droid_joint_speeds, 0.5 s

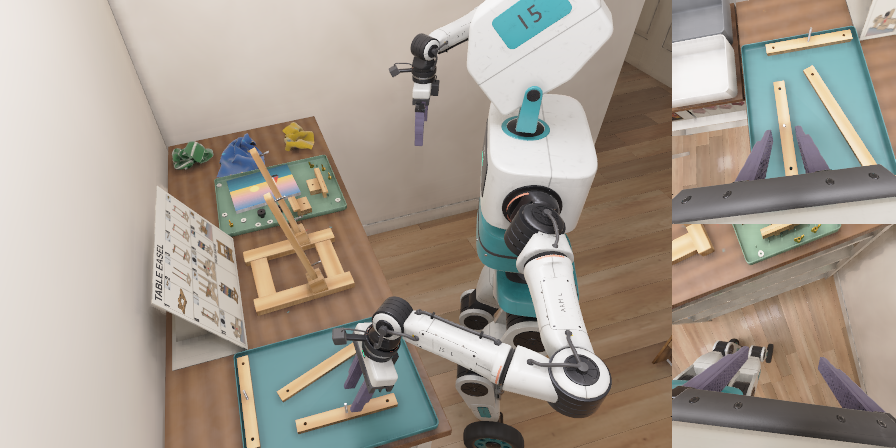R joints -14 118 32 127 -59 86 -133, 321 -302 230, 0 0 -100, 0 -100 0, 128. L joints 104 102 -107 120 71 -75 47, 375 514 88, 30 16 -94, 45 -89 0, 42. Torso joints 381. Base. Camera 225 964 1042, 22 -69 -69, -97 -23 -9

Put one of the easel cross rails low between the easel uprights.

[0.00, 0.00, 0.00, 0.00, 0.00, 0.00, 0.00, 0.00, -0.06, -0.07, -0.07, -0.08, -0.04, 0.13, 0.03, 0.67, 0.000, 0.000, 0.000, 0.000]
